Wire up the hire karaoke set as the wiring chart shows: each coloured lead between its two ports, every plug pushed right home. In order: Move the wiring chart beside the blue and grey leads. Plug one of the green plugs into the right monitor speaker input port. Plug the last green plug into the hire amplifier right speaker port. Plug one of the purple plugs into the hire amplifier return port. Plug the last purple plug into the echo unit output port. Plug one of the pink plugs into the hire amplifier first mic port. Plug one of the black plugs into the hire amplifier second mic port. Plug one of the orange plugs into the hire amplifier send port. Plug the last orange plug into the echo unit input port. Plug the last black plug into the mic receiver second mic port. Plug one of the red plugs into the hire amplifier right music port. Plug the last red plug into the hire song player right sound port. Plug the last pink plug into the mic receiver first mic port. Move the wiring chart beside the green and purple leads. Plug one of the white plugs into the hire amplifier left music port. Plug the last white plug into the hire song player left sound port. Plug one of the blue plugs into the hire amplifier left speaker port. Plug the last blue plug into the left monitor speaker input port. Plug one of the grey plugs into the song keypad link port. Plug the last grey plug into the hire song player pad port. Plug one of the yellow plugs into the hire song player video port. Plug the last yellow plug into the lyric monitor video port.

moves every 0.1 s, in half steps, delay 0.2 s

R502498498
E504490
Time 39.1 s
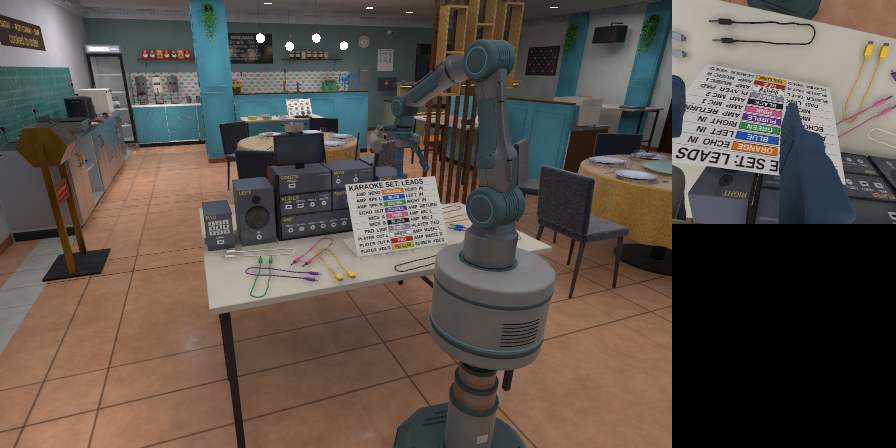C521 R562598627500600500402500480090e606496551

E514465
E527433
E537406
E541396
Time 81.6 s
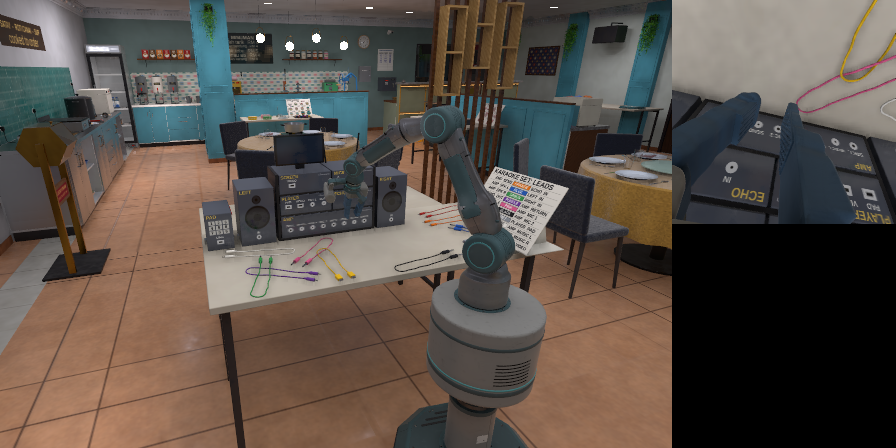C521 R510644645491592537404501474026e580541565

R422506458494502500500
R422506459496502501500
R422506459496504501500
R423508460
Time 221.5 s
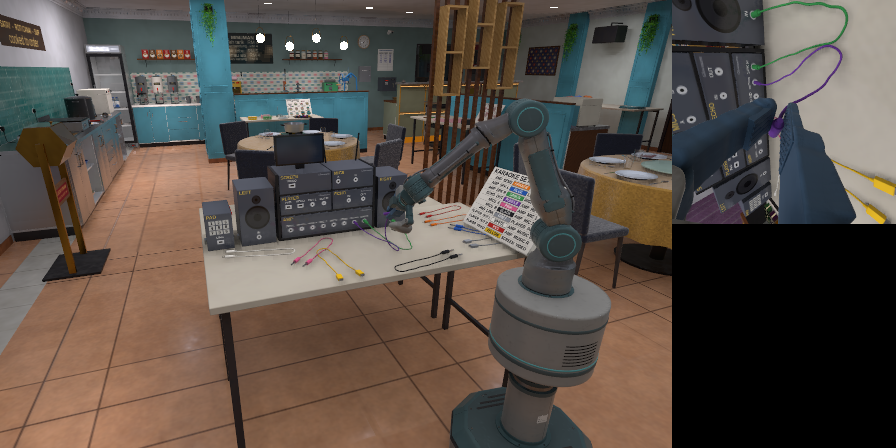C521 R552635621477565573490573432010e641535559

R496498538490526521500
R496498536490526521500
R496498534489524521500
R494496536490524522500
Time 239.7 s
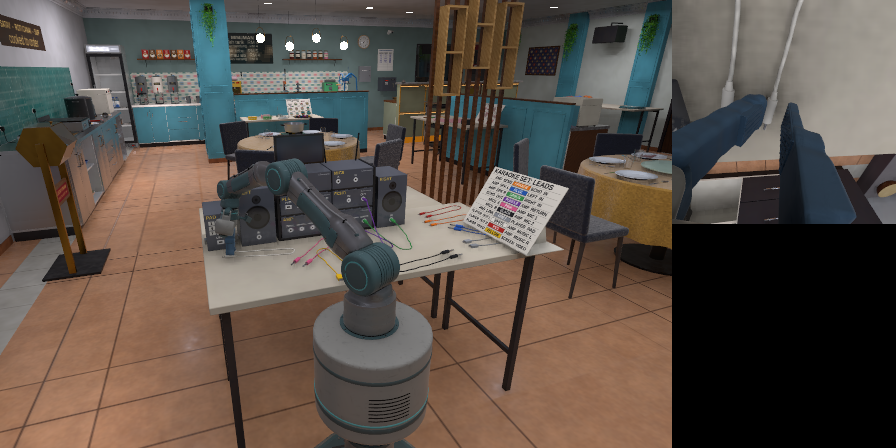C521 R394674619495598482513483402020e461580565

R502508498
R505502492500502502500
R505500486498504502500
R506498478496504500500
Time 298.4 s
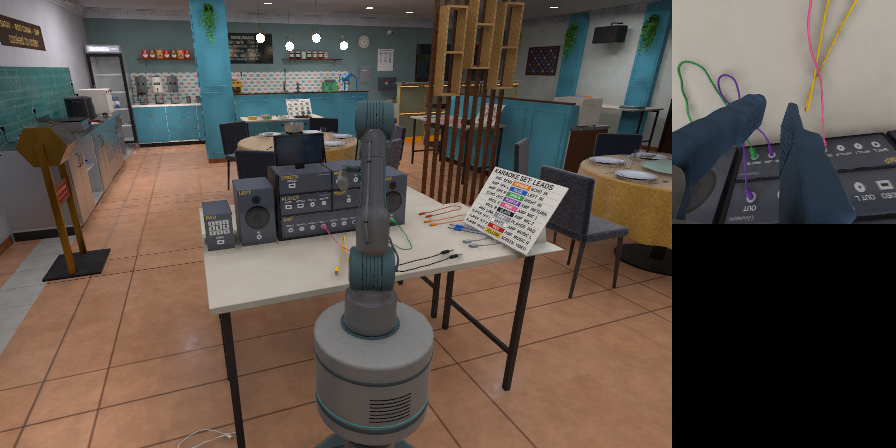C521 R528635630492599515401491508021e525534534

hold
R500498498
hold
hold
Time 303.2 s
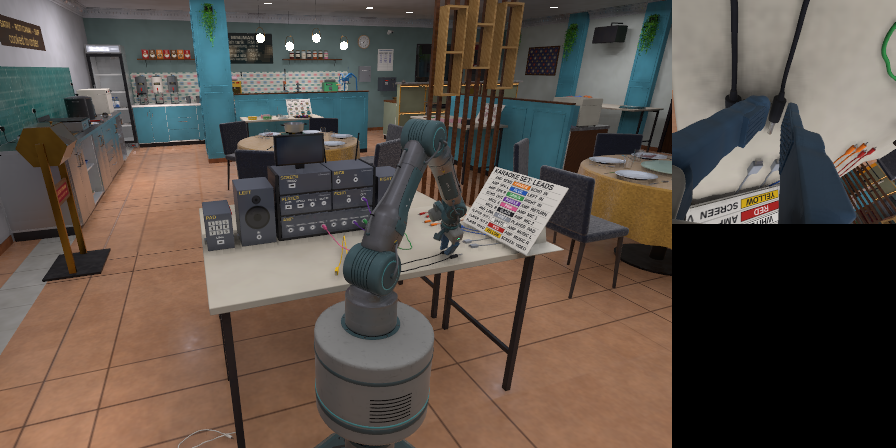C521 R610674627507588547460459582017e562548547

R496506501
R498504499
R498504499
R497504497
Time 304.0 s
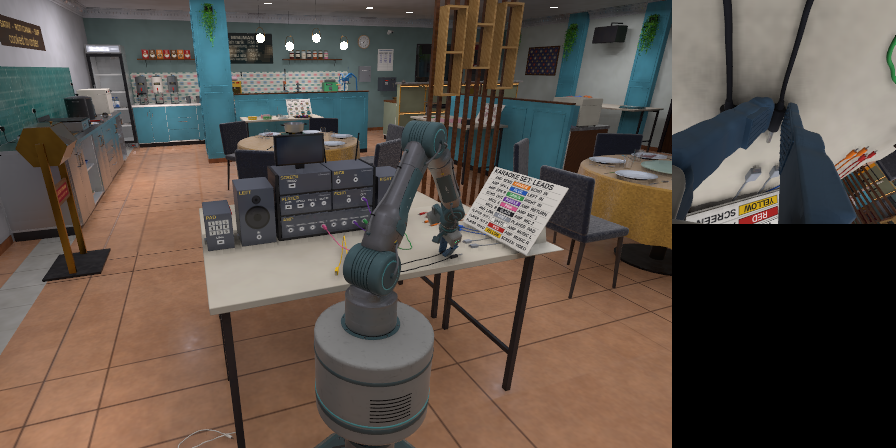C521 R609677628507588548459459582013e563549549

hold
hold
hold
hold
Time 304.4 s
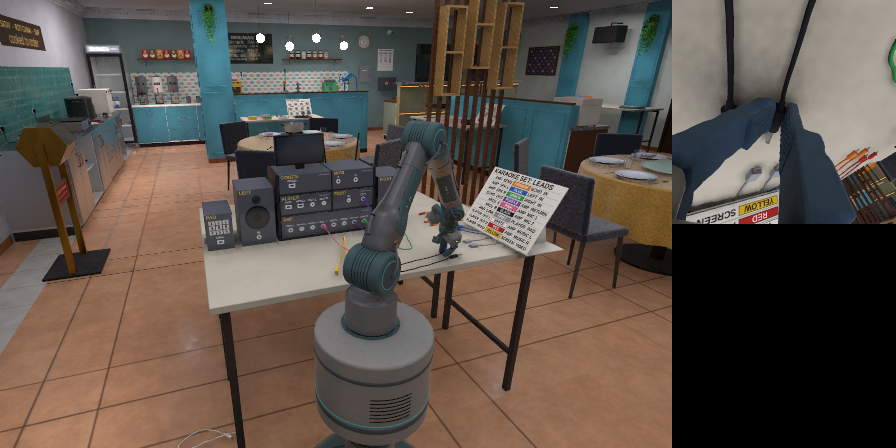C521 R609677628508588547459460582011e563550549

hold
hold
R496486501
R495466505
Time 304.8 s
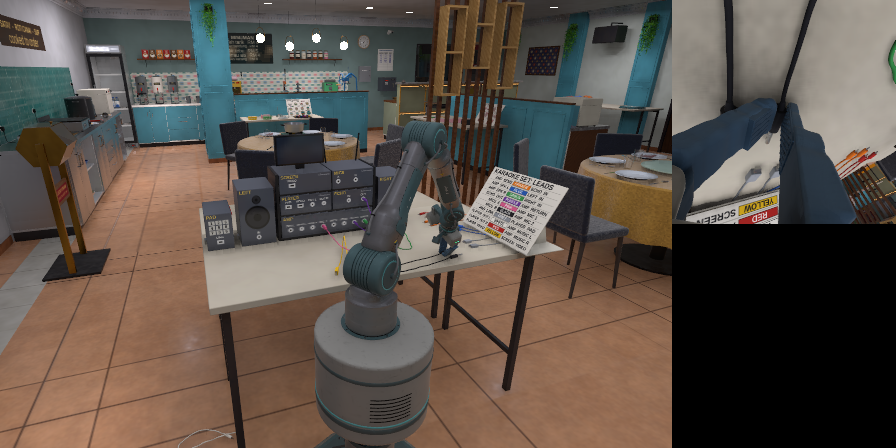C521 R609677628508588547459459582010e563550549

R492440506501498498500
R488424507499494498500
R485416510497492497500
R482418511495490496500
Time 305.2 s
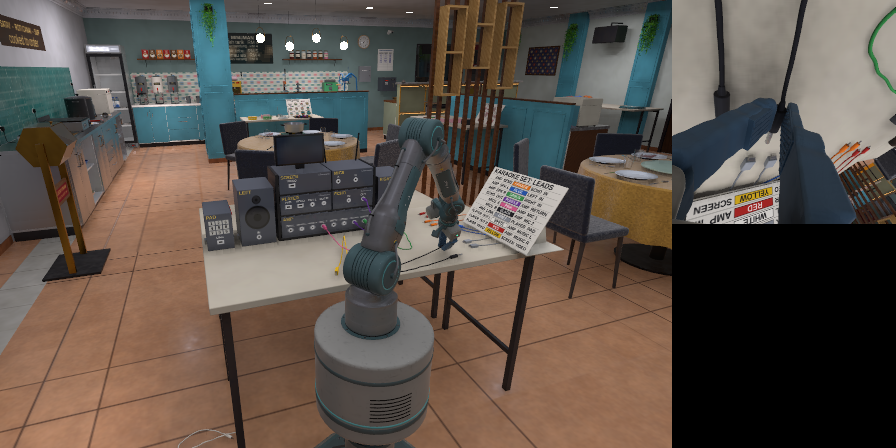C521 R608669629507588547458460581010e561547547

R479422512494486494500
R476422513492484493500
R478424513492484493500
R479424513492484492500
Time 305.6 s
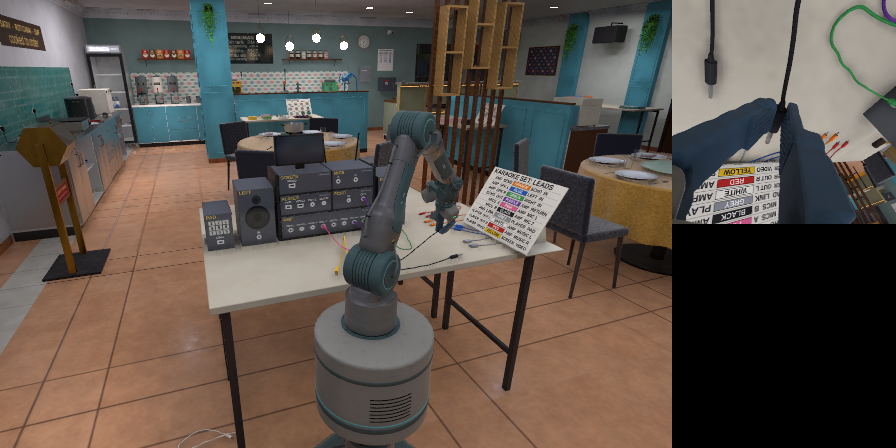C521 R604653632507589544450465579010e553541541

R481424513495484493500
R481424515494484494500
R480422514492484493500
R479422511493484493500
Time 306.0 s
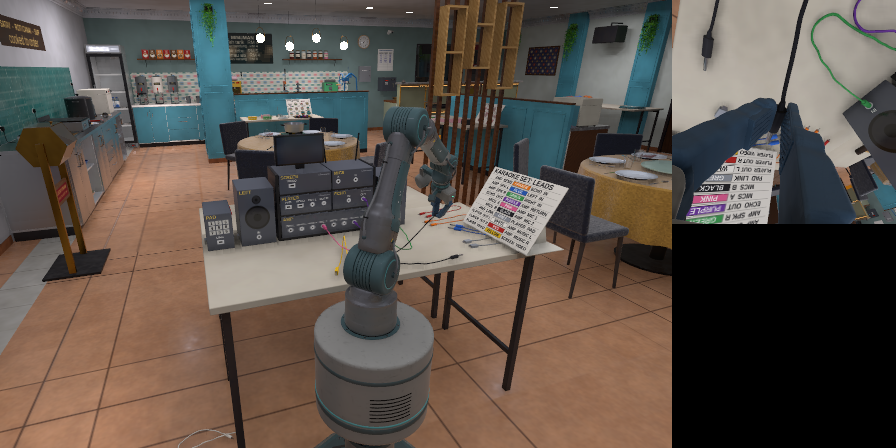C521 R600637635507591540439472574010e548538538

R478420511496482492500
R477420511496482492500
R477422510496480492500
R478424504497480492500
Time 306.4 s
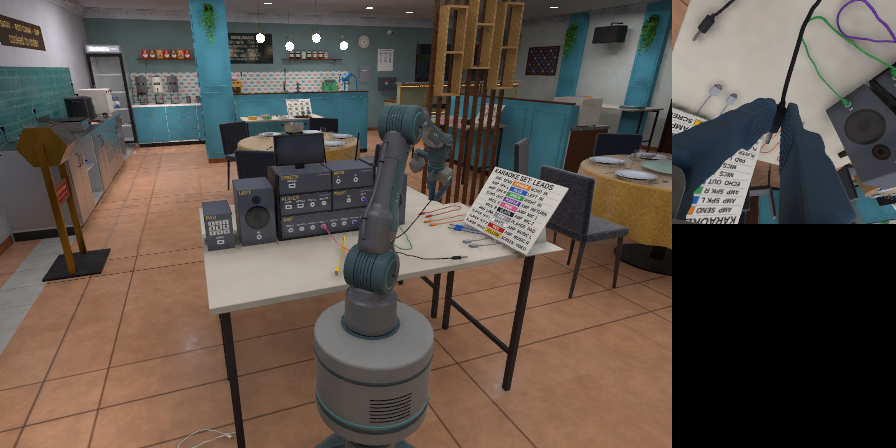C521 R596621638507593537429479567010e544537536

R477422500498480490500
R476420498499480490500
R475422498498480491500
R475424497498480491500
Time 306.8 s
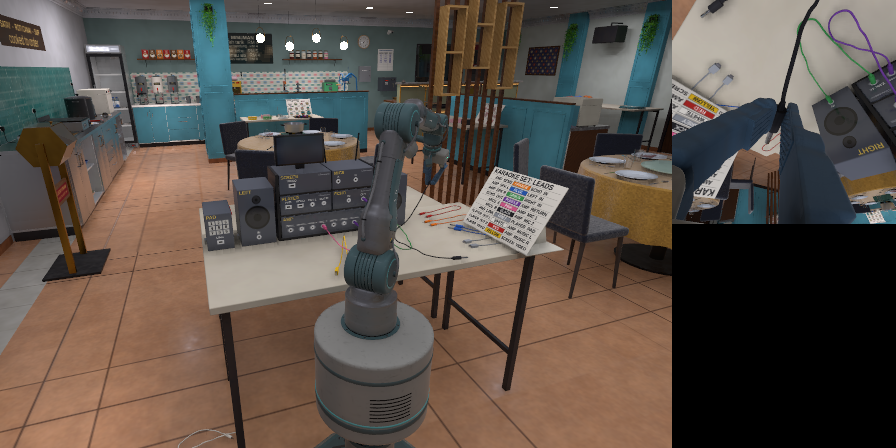C521 R592605639509593536419486556010e541535534

R472422498499480491500
R470420498499480491500
R474422499497480490500
R477422499497480490500
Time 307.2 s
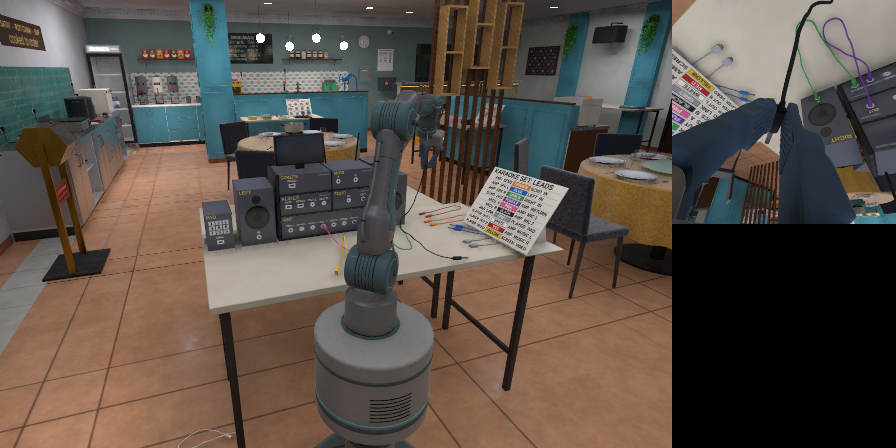C521 R586589639510593536411492544010e538534531

R474424492498480492500
R469428487501480491500
R466432480501480491500
R462434476502482491500
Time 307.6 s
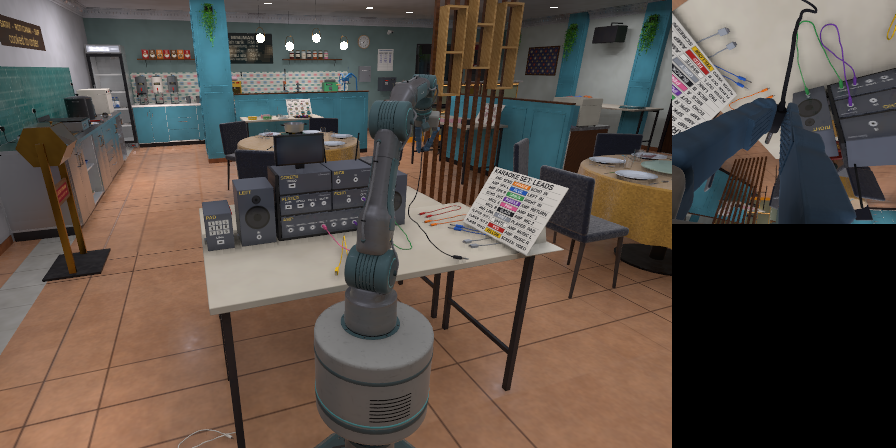C521 R581573639511593536405499530010e536534531

R458432471500482492500
R453428471500482492500
R453430471501482492500
R454434471501482492500
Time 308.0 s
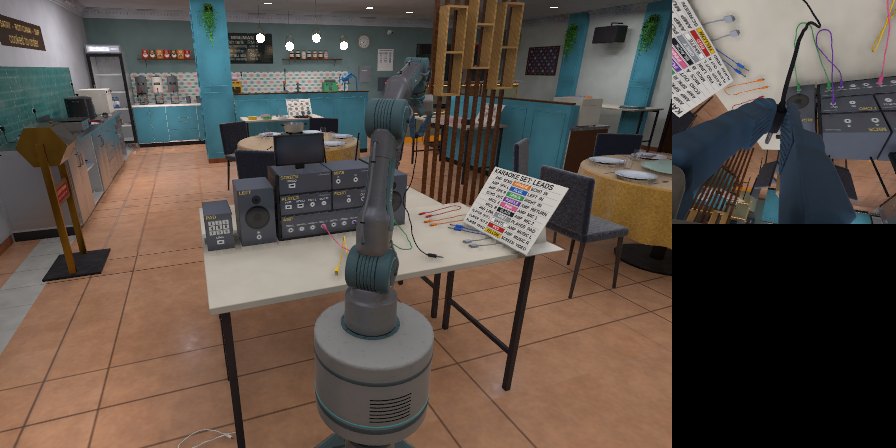C521 R573559634512592539402505517010e533532527

R456436469501482490500
R459438469502484490500
R465442469502484492500
R470450472500486494500
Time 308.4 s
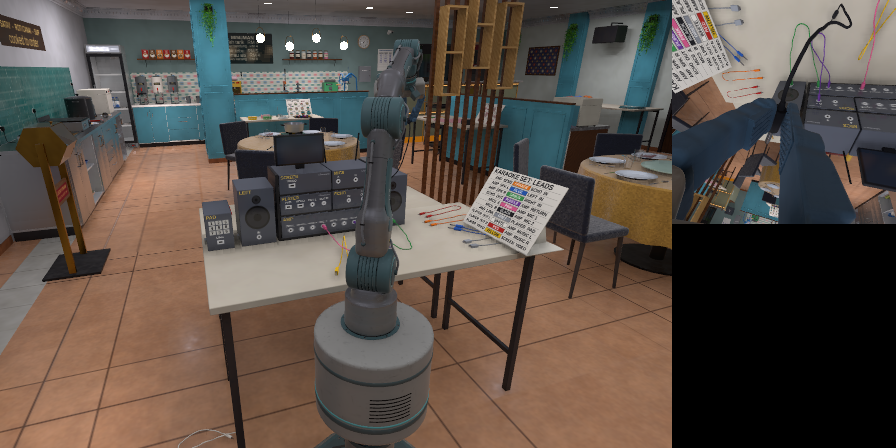C521 R564546628513590541401513504010e530531522

R476462479500490496500
R484474488501492496500
R491486495
hold
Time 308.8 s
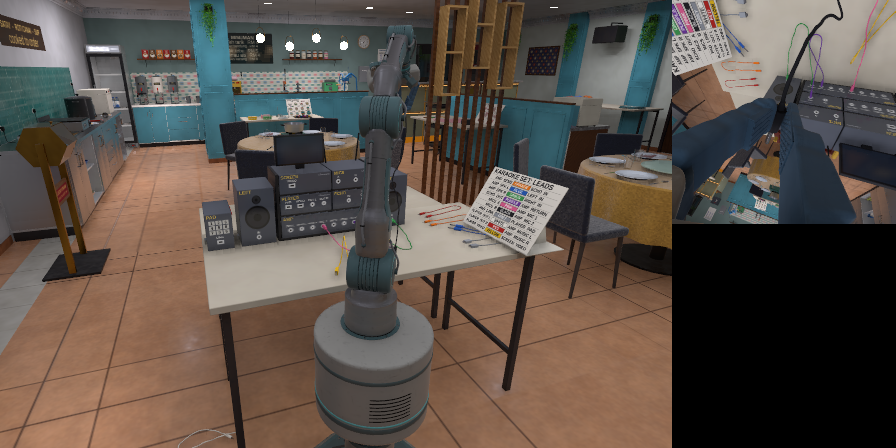C521 R558537624513589543402517496010e528530520

hold
hold
R499496496
hold
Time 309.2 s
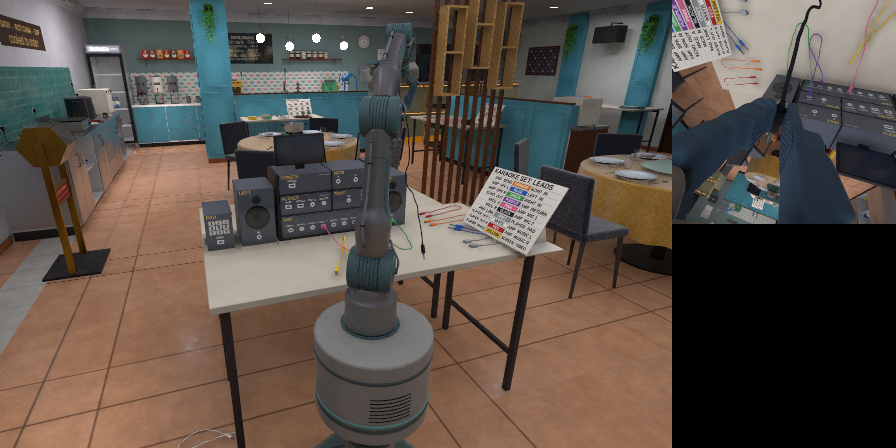C521 R558536624513589543402517494010e528530520

hold
hold
hold
hold
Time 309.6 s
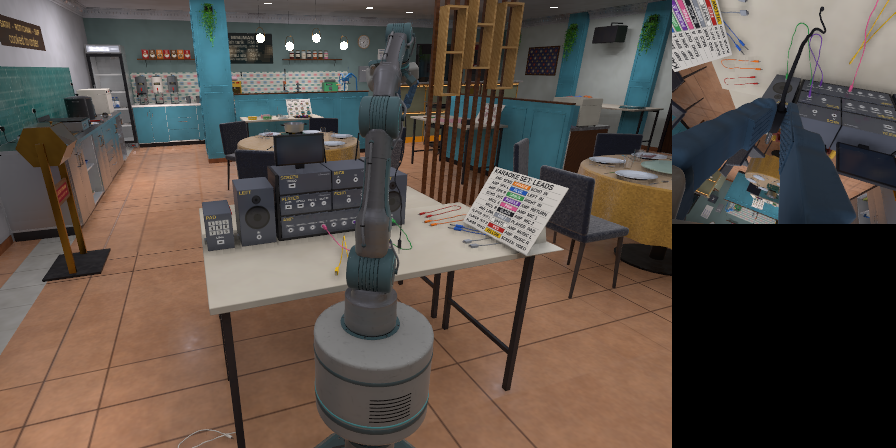C521 R558536623513589543402517494010e528530520

hold
hold
hold
hold
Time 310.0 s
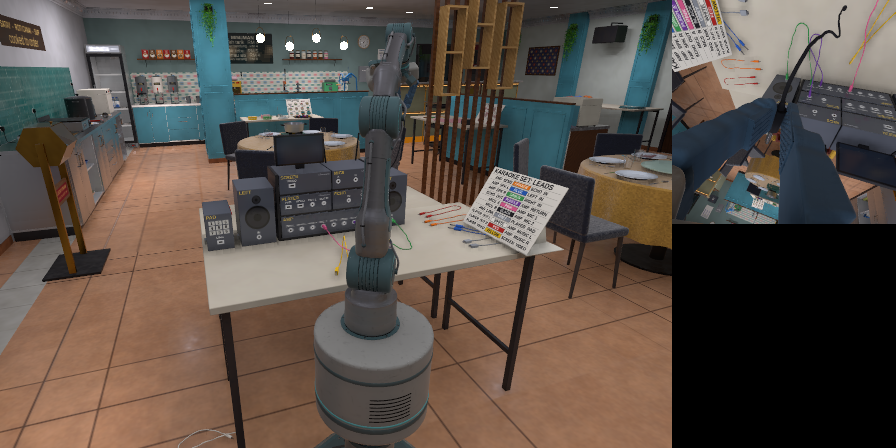C521 R558536623513589543402517494010e528530520

hold
hold
hold
hold
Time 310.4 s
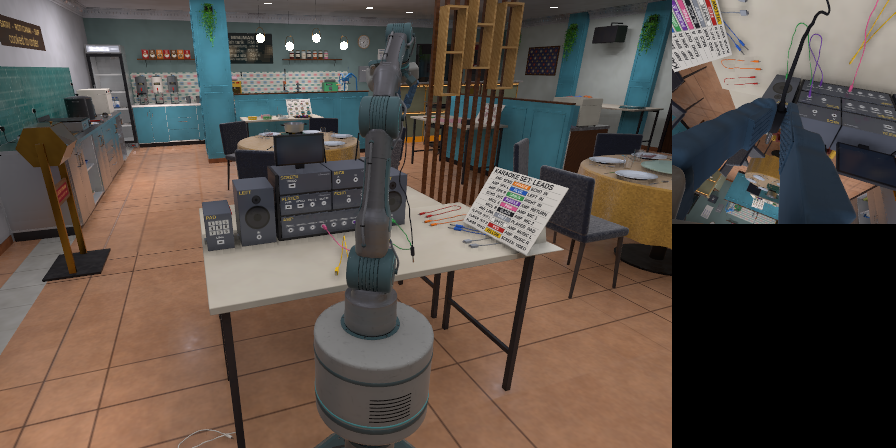C521 R558536623513589543402517494010e528530520

hold
hold
hold
hold
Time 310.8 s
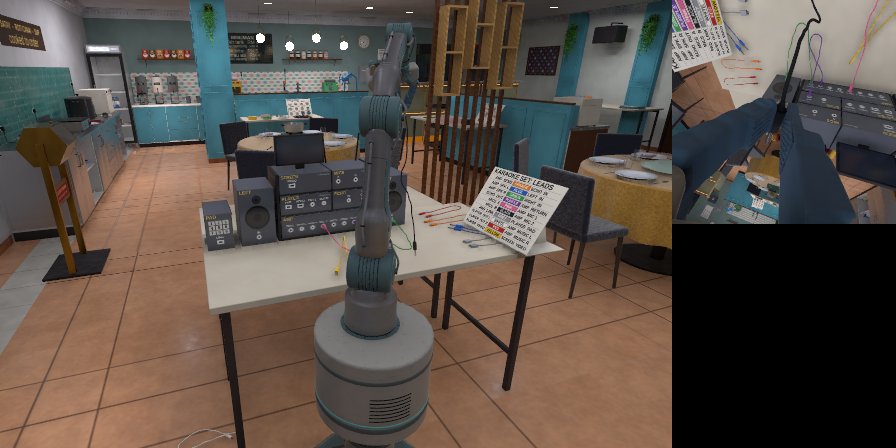C521 R558536623513589543402517494010e528530520

hold
hold
hold
hold
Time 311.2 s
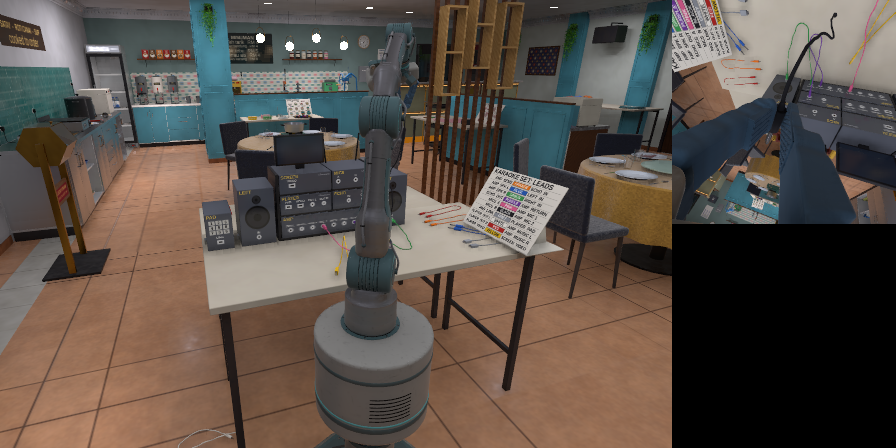C521 R558536623513589543402517494010e528530520

hold
hold
hold
hold
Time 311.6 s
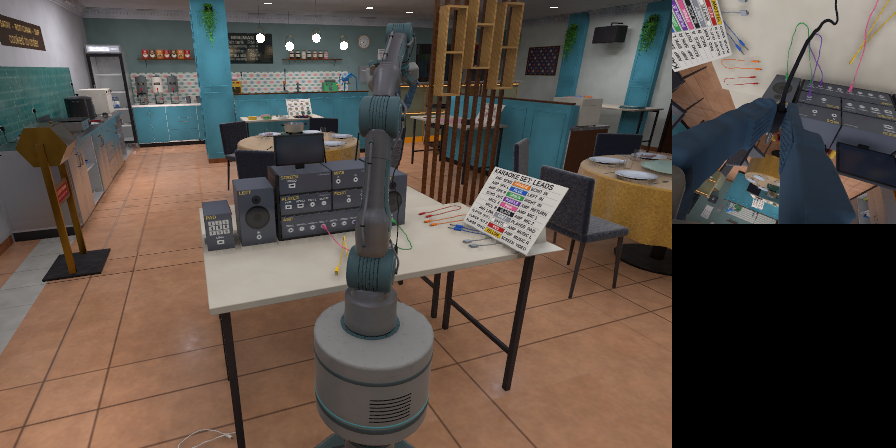C521 R558536623513589543402517494010e528530520

hold
hold
hold
hold
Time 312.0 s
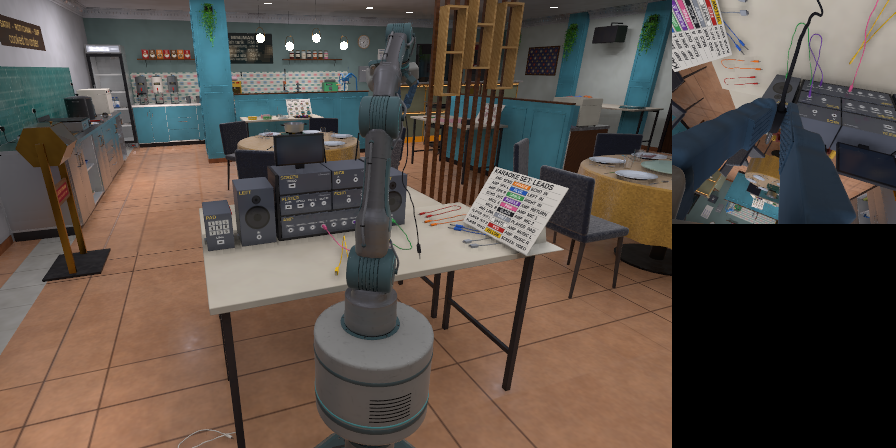C521 R558536623513589543402517494010e528530520

hold
hold
hold
hold
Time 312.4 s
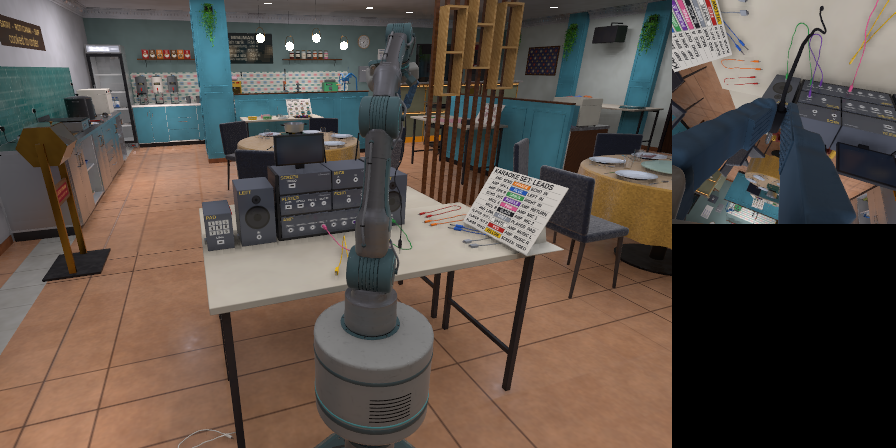C521 R558536623513589543402517494010e528530520

hold
hold
hold
hold
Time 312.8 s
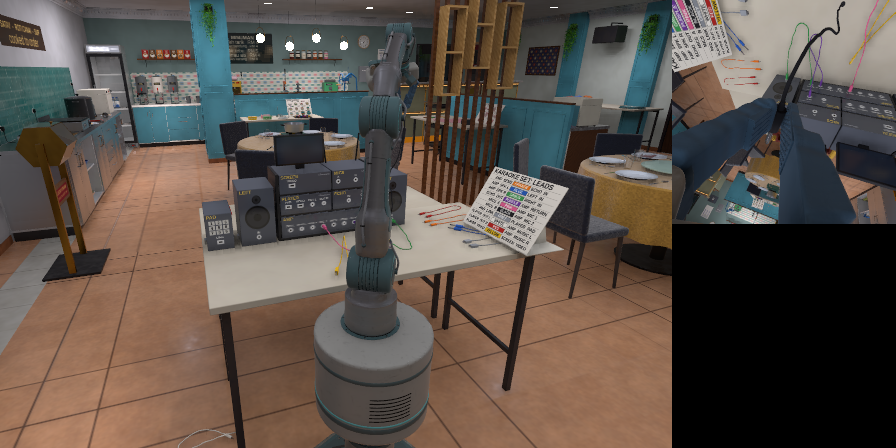C521 R558536623513589543402517494010e528530520

hold
hold
hold
hold
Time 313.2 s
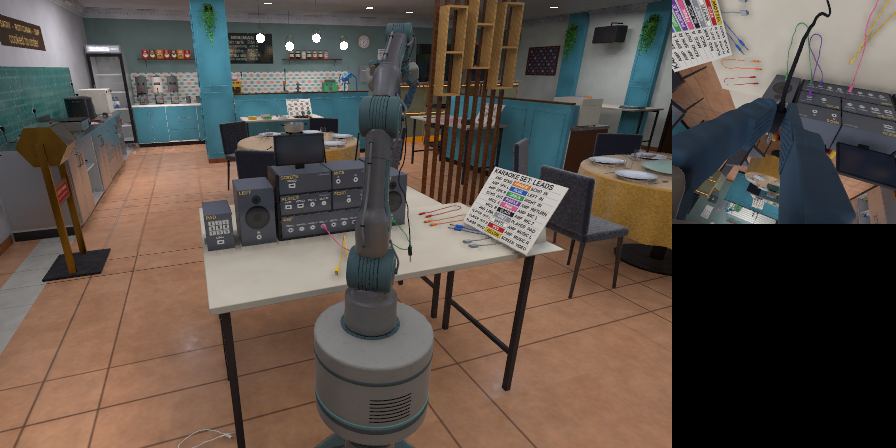C521 R558536623513589543402517494010e528530520

hold
hold
hold
hold
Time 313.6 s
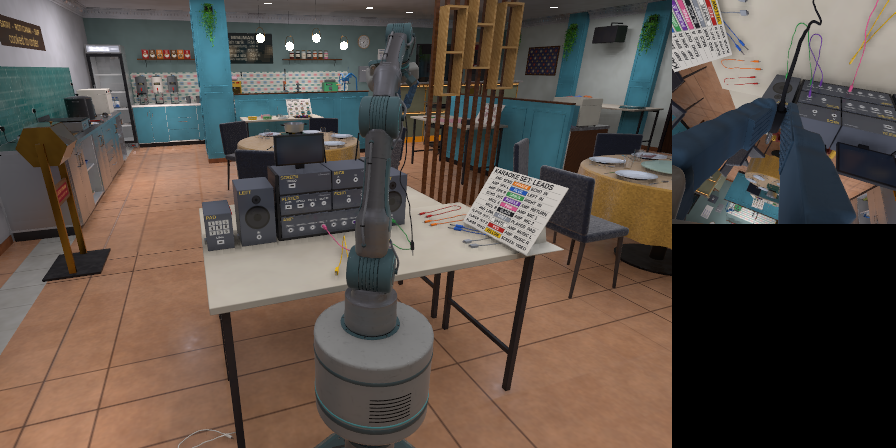C521 R558536623513589543402517494010e528530520

hold
hold
hold
hold
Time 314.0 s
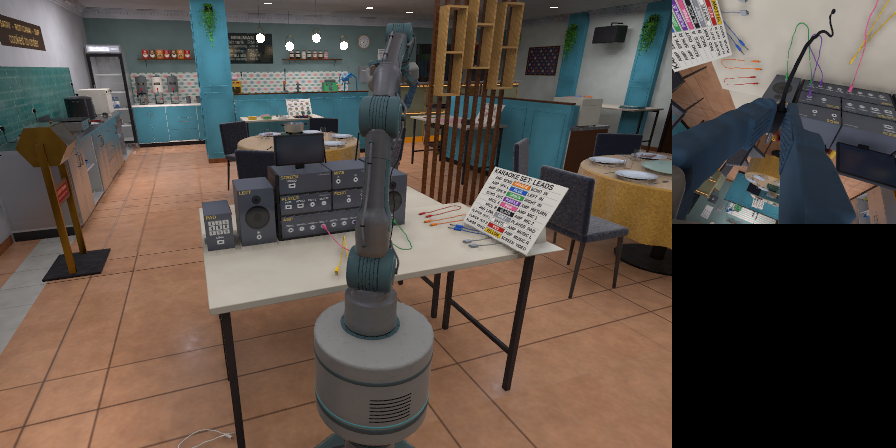C521 R558536623513589543402517494010e528530520

hold
hold
hold
hold
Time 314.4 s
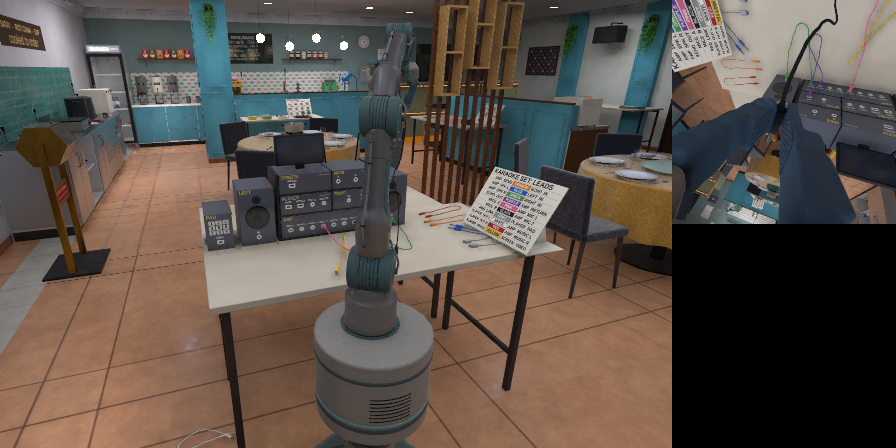C521 R558536623513589543402517494010e528530520

hold
hold
hold
hold
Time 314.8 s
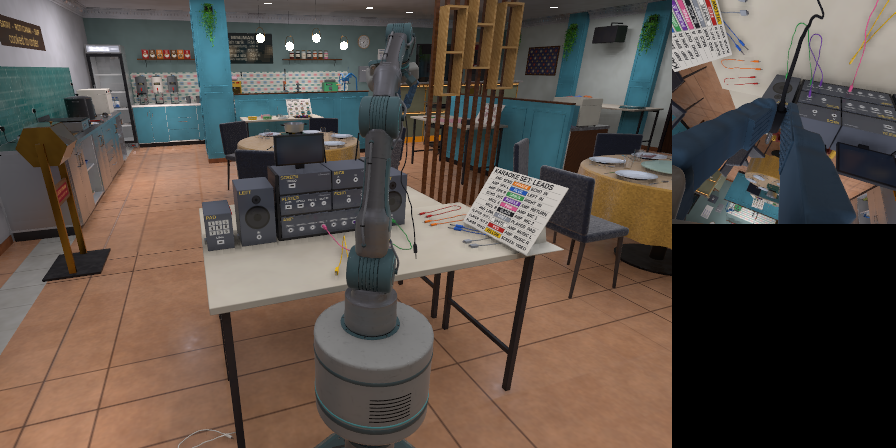C521 R558536623513589543402517494010e528530520

hold
hold
hold
hold
